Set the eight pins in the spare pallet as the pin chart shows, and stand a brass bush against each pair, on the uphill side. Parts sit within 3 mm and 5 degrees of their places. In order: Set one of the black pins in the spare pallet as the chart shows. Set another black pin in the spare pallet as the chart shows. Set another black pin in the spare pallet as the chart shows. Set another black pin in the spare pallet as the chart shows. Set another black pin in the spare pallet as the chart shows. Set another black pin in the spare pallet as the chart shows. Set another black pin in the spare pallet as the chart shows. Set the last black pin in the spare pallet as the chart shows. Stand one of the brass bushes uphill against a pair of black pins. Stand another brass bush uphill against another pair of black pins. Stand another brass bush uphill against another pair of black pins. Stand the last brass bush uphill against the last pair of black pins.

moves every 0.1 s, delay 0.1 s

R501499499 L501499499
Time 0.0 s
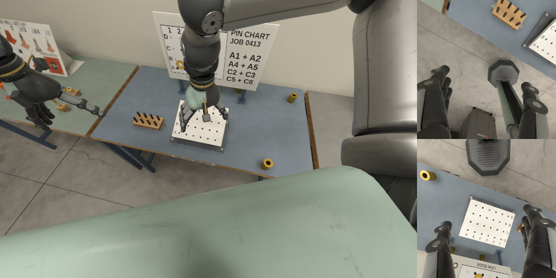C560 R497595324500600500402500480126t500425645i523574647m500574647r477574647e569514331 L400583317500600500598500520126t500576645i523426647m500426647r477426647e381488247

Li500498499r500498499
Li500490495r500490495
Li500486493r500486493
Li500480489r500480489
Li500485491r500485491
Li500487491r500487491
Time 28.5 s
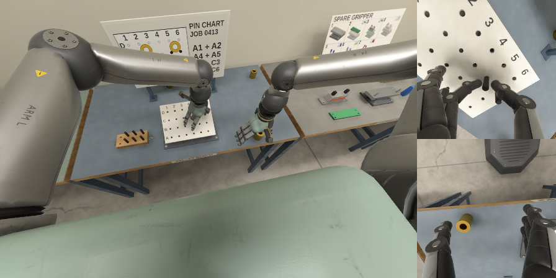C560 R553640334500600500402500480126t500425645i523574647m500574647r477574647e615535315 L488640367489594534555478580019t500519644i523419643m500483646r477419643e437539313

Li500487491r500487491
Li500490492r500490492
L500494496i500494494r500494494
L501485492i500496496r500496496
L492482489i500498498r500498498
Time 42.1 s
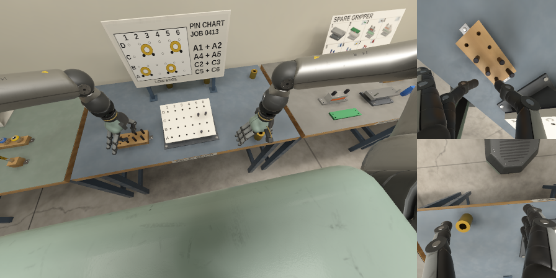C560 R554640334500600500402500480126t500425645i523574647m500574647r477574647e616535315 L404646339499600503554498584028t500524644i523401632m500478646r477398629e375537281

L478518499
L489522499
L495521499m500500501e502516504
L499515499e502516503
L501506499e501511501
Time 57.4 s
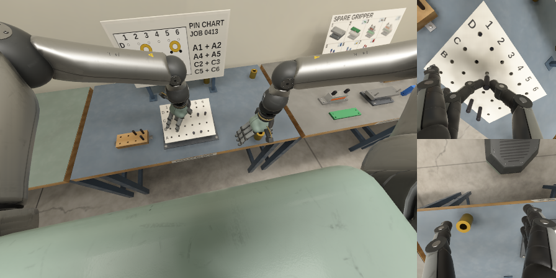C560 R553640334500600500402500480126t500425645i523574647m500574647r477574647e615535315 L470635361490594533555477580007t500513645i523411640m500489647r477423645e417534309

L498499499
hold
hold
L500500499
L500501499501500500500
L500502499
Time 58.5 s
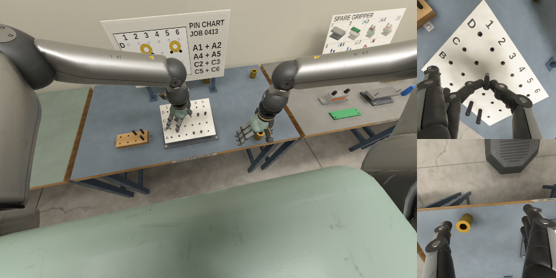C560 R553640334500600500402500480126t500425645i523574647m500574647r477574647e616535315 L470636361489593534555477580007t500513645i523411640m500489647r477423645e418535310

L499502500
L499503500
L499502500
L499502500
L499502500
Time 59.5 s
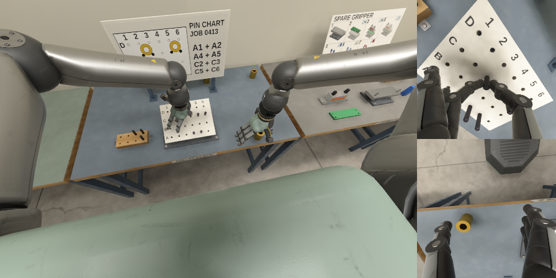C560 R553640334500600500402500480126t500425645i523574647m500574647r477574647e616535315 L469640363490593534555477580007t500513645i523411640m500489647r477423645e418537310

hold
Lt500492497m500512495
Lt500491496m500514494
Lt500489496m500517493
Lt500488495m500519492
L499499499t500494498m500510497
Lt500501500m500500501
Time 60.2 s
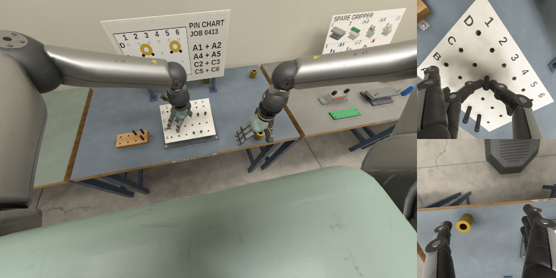C560 R553640334500600500402500480126t500425645i523574647m500574647r477574647e615535315 L469640363490593534555477580006t500513645i523411640m500489646r477423645e418538310

Lm500499500
Lt500501500
Lt500501500m500500499
Lt500502500i500499499m500499499r500498499
Lt500506500i500498499m500495499r500497499
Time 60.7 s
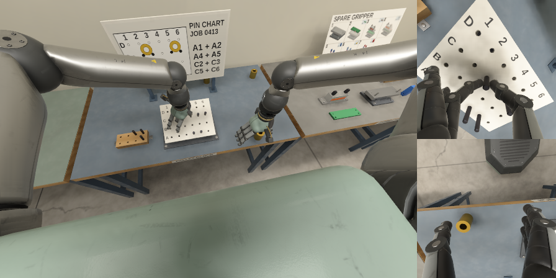C560 R553640334500600500402500480126t500425645i523574647m500574647r477574647e616535315 L469640363490593534555477580010t500515645i523411640m500487647r477423645e418538310

Lt500509500i500492494m500490500r500486493
Li500491493m500492500r500483491
Lt500505500i500492494r500484490
Lt500502500i500493494m500499500r500489492
Li500495495r500495496
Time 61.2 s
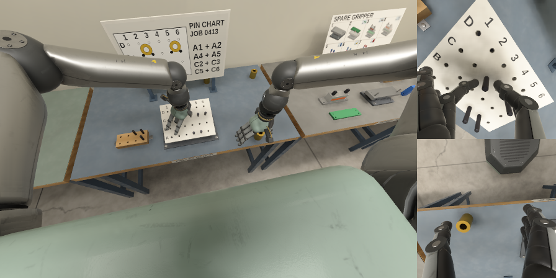C560 R553640334500600500402500480126t500425645i523574647m500574647r477574647e616535315 L469640363490593534555477580028t500523645i523402633m500478646r477404635e418538310

L500494496i500497497r500496497
L500484493r500496496
L492479492
L477482495498500500500r500496496
L462491496497500499500r500496496
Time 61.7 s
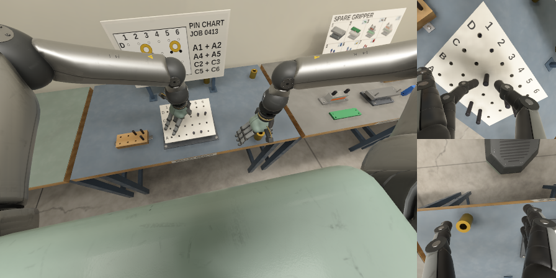C560 R553640334500600500402500480126t500425645i523574647m500574647r477574647e615535315 L467634361490594534555477580028t500523645i523401632m500478647r477401632e413533308

L454499497497500499500r500496496
L452506494495500499500i500496496
L452509491492500498500
L453511486490500497500
L455512482490500496500e471504481
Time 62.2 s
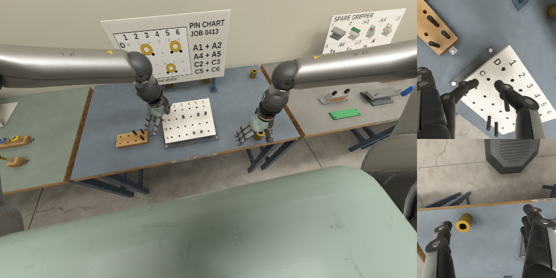C560 R553640334500600500402500480126t500425645i523574647m500574647r477574647e616535315 L445635358492596525555483582028t500523645i523401632m500478647r477401633e398534300

L456514480490500496500r500496496e475504482
L457515479490500497500
L461516479490500497500
L467516481491500497500
L474518485493500498500r500496496
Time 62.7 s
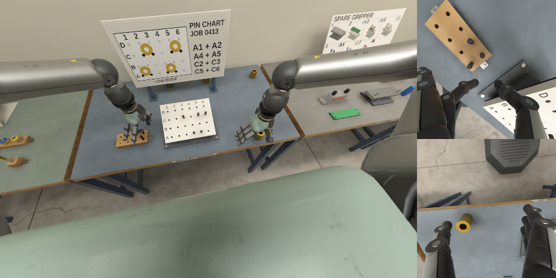C560 R553639334500600500402500480126t500425645i523574647m500574647r477574647e616534315 L422643348498600507554495584028t500523645i523401632m500478647r477402633e384536290

L485523491
L494525495
L499522498
L501515499r500496496
L500506499
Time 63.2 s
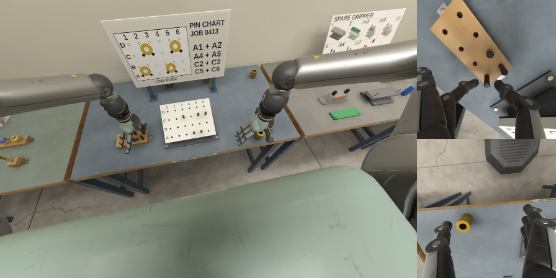C560 R553640334500600500402500480126t500425645i523574647m500574647r477574647e616534315 L414655343500600500554500584028t500523645i523401632m500478647r477402633e382543289

hold
L500499498500500500500r500494494
hold
Lt500496500i500496497m500503500r500495496
L500498498t500494500m500505500
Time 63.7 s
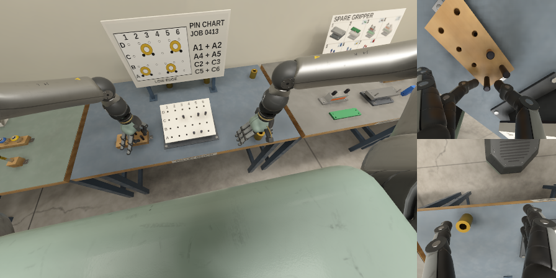C560 R553640334500600500402500480126t500425645i523574647m500574647r477574647e616534315 L414657343500600500554500584027t500523645i523401632m500479647r477400632e382544289

hold
Lt500494500m500505500
L500499499t500494500m500505500
Lt500494500m500505500
Lt500494500m500505500
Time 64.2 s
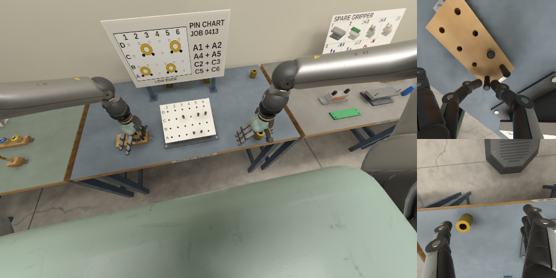C560 R553640334500600500402500480126t500425645i523574647m500574647r477574647e616534315 L414657343500600500554500584011t500515645i523398629m500486647r477397629e382544289

Lt500494500m500505500
Lt500496498i500501500m500506498
Lt500492495i500504503m500514493r500503503
Lt500487493i500506505m500522489r500506505
Lt500486493i500506505m500522489r500506505
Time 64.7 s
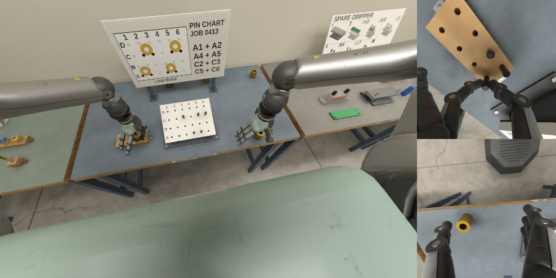C560 R553640334500600500402500480126t500425645i523574647m500574647r477574647e616534315 L414657343500600500554500584007t500512645i523401632m500488646r477400631e382544289

L500493499i500506505r500506505
L500483499t500486494i500506505r500506505
L505474497502500501500i500507504r500506505
L514467495505500502500i500507504r500506504
L525467497507500502500i500507504e500481498
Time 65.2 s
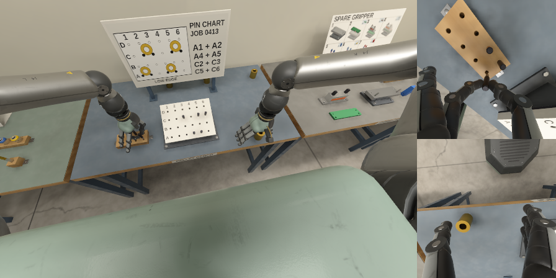C560 R554640334500600500402500480126t500425645i523574647m500574647r477574647e616534314 L416649342499600502554499584006t500512644i523410639m500488646r477408638e381541288

L536474502508500503500i500507504r500503502e511485509
L542479507509500503500i500507504r500504503e520488517
L544482510509500503500i500507504e524491520
L544482512509500503500i500505502m500522489r500501501
L544482513508500502500r500498499
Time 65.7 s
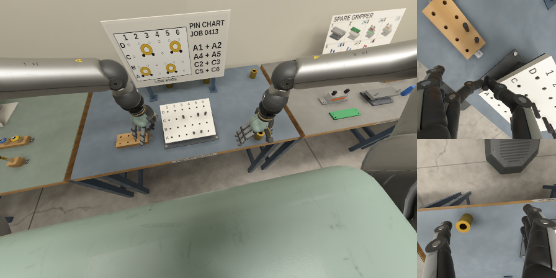C560 R553640334500600500402500480126t500425645i523574647m500574647r477574647e616535315 L437636346493598519554488583006t500512644i523420644m500488646r477413642e386533292

L541482513507500502500
L541482514507500502500
L535488514507500502500
L526499513505500501500
L515509511503500501500
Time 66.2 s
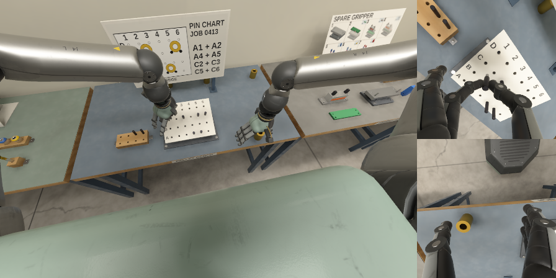C560 R553640334500600500402500480126t500425645i523574647m500574647r477574647e615535315 L458628355490594531555479581006t500512644i523422645m500488646r477411640e403529303

L504515509
L498513505
hold
L499500499
hold
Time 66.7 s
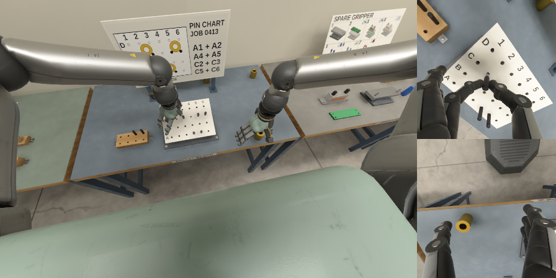C560 R553640334500600500402500480126t500425645i523574647m500574647r477574647e616535315 L460634358489594533555478580006t500512644i523422645m500488646r477411640e409533306

hold
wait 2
L499499498
hold
L500499498
hold
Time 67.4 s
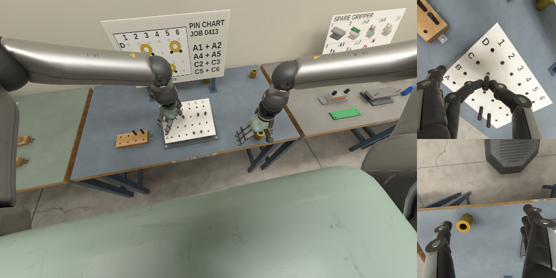C560 R553640334500600500402500480126t500425645i523574647m500574647r477574647e616535315 L460634358489594533555478580006t500512644i523422645m500488646r477411640e409533306

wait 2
L500501500
L500502501499499500500
L500503501498499501500
L500503501
L500503501
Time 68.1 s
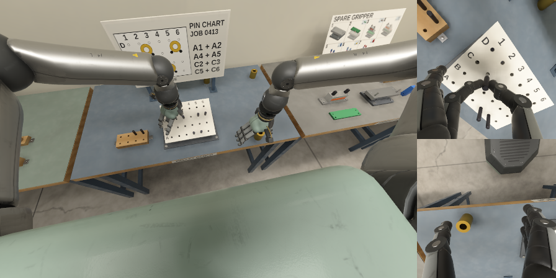C560 R553640334500600500402500480126t500425645i523574647m500574647r477574647e616535315 L461635359488594531555480581006t500512644i523422645m500488646r477411640e411534307

L499502500
L499501499
L499501499
L499502500
L499502500
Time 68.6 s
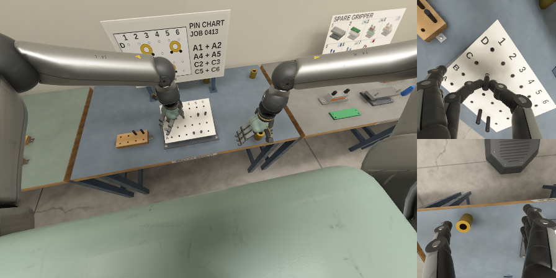C560 R553640334500600500402500480126t500425645i523574647m500574647r477574647e616535315 L460636360488594531555480581006t500512644i523422645m500488646r477411640e411535307

L499502500
L499502500
L499502500
L499502500
L499502500
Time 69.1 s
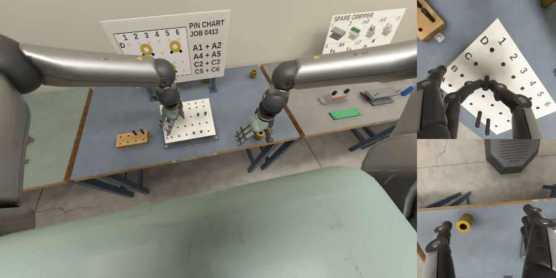C560 R553640334500600500402500480126t500425645i523574647m500574647r477574647e616535315 L460638360488594531555480581006t500512644i523422645m500488646r477411640e411536308

L499502500
L499502499
L499502499
L499502500
L499502500
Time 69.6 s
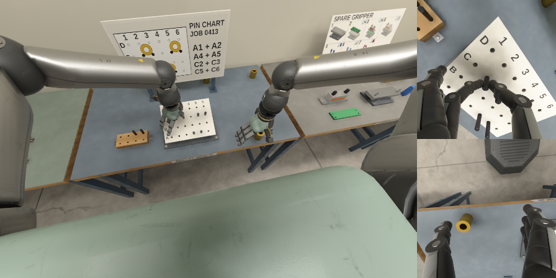C560 R553640334500600500402500480126t500425645i523574647m500574647r477574647e616535315 L460640361488594531555480581006t500512644i523422645m500488646r477411640e412537308

hold
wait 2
L499499499t500493497m500512495
Lt500501500m500501500
Lm500499500
L499500499t500501500
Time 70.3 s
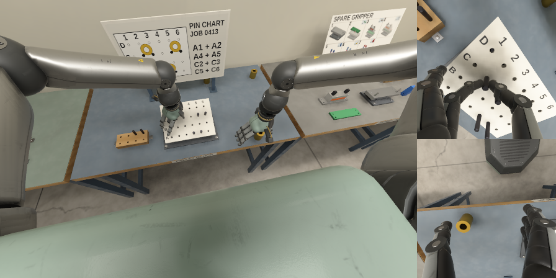C560 R553640334500600500402500480126t500425645i523574647m500574647r477574647e616535315 L460640361488594531555480581008t500513645i523422645m500487647r477411640e412537308

Lt500501500
Lt500501500m500500499
Lt500505500i500498499m500496500r500499499
Lt500511500i500488494m500491500r500493495
Lt500509500i500483491r500492494
Lm500496500r500492494
Li500488491r500495496
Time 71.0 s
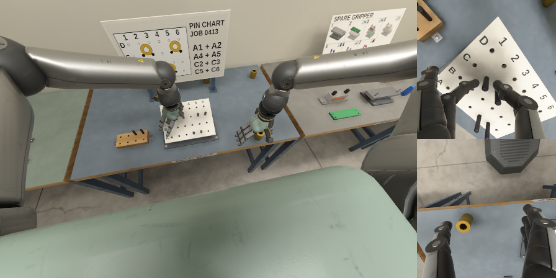C560 R553640334500600500402500480126t500425645i523574647m500574647r477574647e616535315 L460640361488594531555480581026t500522645i523408638m500478646r477405636e412538308

hold
L500494496i500494495r500496496
L500485492i500496496r500496496
L493480492497500499500
L479483497492500497500r500498498
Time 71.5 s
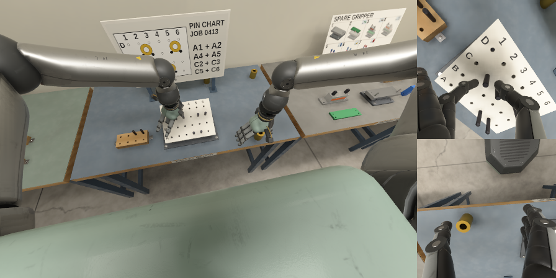C560 R553640334500600500402500480126t500425645i523574647m500574647r477574647e616535314 L460636359488594531555480581028t500524645i523399630m500478646r477402633e411536307

L465491502488500495500i500496496
L456499505485501494500i500496496
L452505504484501494500r500497498
L452508500485500494500
L453510495490500496500r500496497
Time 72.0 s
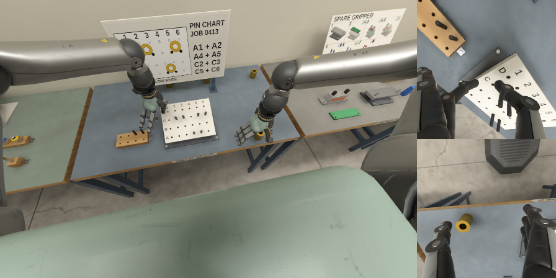C560 R553640334500600500402500480126t500425645i523574647m500574647r477574647e616535315 L440635360497600506554496584028t500524645i523402633m500478646r477403634e400535302

L453514490r500495496
L454519485499500500500i500496496
L458522482e478509485
L467525485e483510488
L481527490e492514495
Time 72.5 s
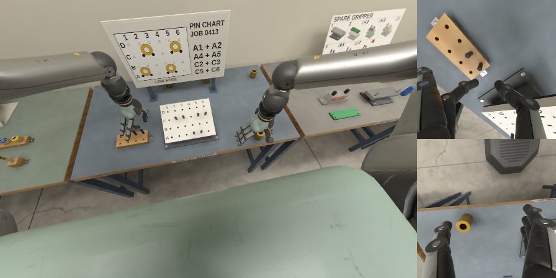C560 R554640334500600500402500480126t500425645i523574647m500574647r477574647e616535315 L415646354500600500554500584028t500524645i523402633m500478646r477397629e387540294

L492528495i500496496e500515502
L497524499
L500517500
L501506500i500493494
hold
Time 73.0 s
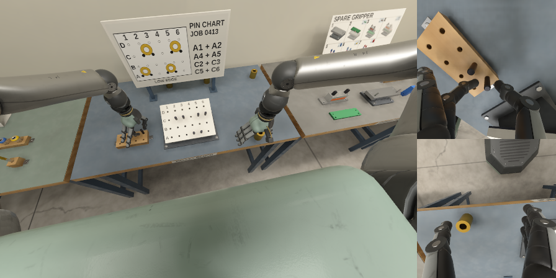C560 R553640334500600500402500480126t500425645i523574647m500574647r477574647e616535314 L412657353500600500554500584028t500524645i523401633m500478646r477397629e387546294

L500499498i500496496
Li500499499
hold
Li500497497
L501499499i500497497
hold
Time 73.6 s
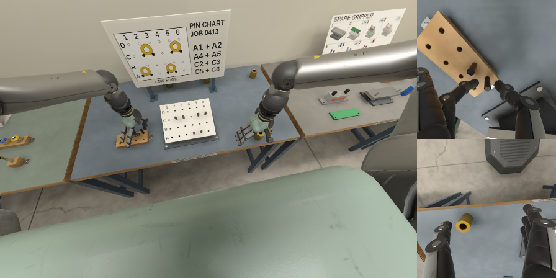C560 R553640334500600500402500480126t500425645i523574647m500574647r477574647e616535315 L412657352500600500554500584028t500524645i523399631m500478646r477397629e387546294

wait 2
L500498499t500497500i500498498m500503500
L500498500t500495500m500505500
hold
L500499499t500495500m500505500
Lt500495500m500505500
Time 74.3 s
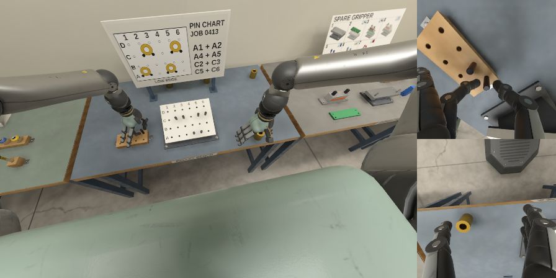C560 R553640334500600500402500480126t500425645i523574647m500574647r477574647e616535315 L413657353500600500554500584021t500520645i523400631m500482646r477397629e388546294

Lm500505500
Lt500496500m500505500
Lt500496500m500505500
Lt500495500m500502500
Lt500497499i500498498m500505498r500501501
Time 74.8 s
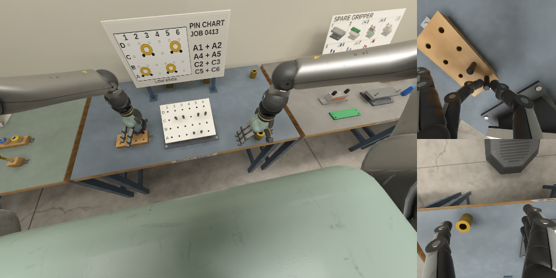C560 R553640334500600500402500480126t500425645i523574647m500574647r477574647e616535315 L413657353500600500554500584010t500515645i523400631m500488647r477397629e388546294

Lt500492496i500501500m500514493r500504503
L500497499t500488494i500504503m500522489r500506505
L500488498t500487494i500506504m500522489r500506505
L502477497t500487494i500505503r500506505
L512471494502500500500i500503502r500506505
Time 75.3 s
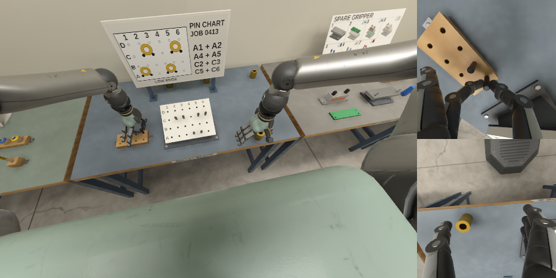C560 R553640334500600500402500480126t500425645i523574647m500574647r477574647e616535314 L413655352500600500554500584006t500513644i523407637m500489646r477402633e387544294

L523469491503500501500r500507505
L535476487504500502500r500507504
L544482485505500502500
L547486482505500502500i500498499r500505503
L548487481505500502500r500507504
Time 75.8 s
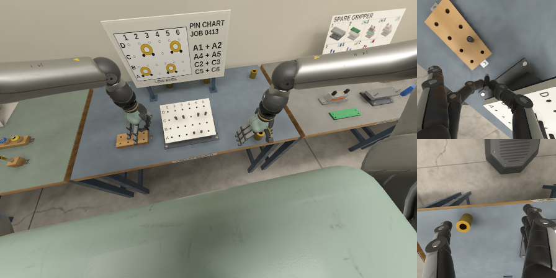C560 R553640334500600500402500480126t500425645i523574647m500574647r477574647e616535315 L427642348498600507554496584006t500513644i523413642m500489646r477412640e386537292

L547488482507500502500
L548489482509500503500e525492517
L548492482510500504500e533493521
L545496484511499504500e538496522
L538505489510499503500r500502501e541497521
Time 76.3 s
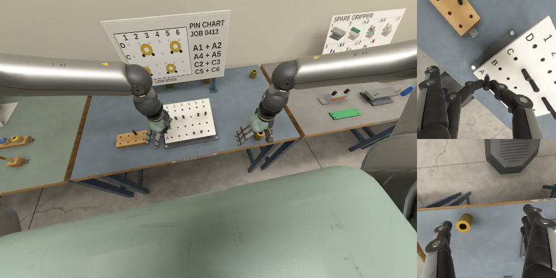C560 R553640334500600500402500480126t500425645i523574647m500574647r477574647e616535315 L453636339492597521555487583006t500513644i523412640m500489646r477419644e398534301

L525512496507500502500e536497516
L511516501e521504509
L501516504501500500500
L497510502
L498502500
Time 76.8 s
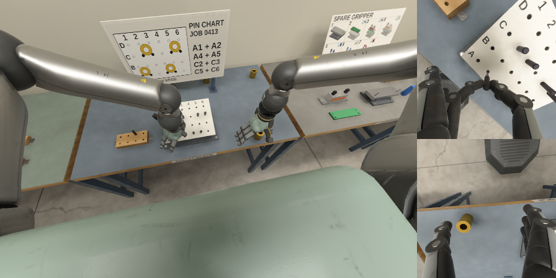C560 R553640334500600500402500480126t500425645i523574647m500574647r477574647e615535315 L465643338488594532555480581006t500513644i523412640m500489646r477421645e412535308

hold
hold
hold
L499501500502500499500
L498503501503501499500
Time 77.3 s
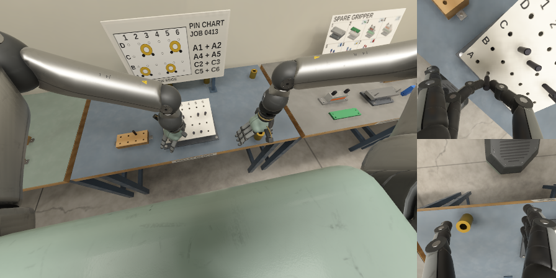C560 R553640334500600500402500480126t500425645i523574647m500574647r477574647e616535315 L465643338488594532555480581006t500513644i523411640m500489646r477421645e412535308

L498503500
L499502499
L500501499
L500501500
L499501500
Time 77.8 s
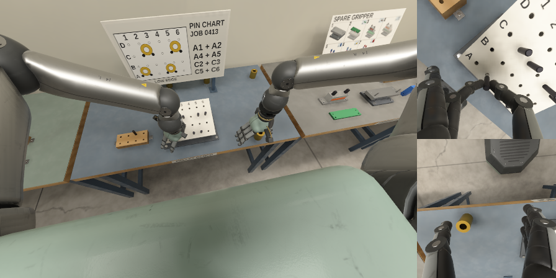C560 R553640334500600500402500480126t500425645i523574647m500574647r477574647e616535315 L465644339489593534555477580006t500513644i523411640m500489646r477421645e412536308

L499502500
L499502500
L499502500
L499502500
L499502500
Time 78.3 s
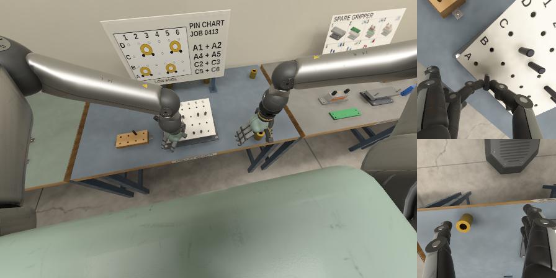C560 R553640334500600500402500480126t500425645i523574647m500574647r477574647e616535315 L464646340489593534555477580006t500513644i523411640m500489646r477421645e412538308

L499502500
L499502500
L499502500
L499502500
hold
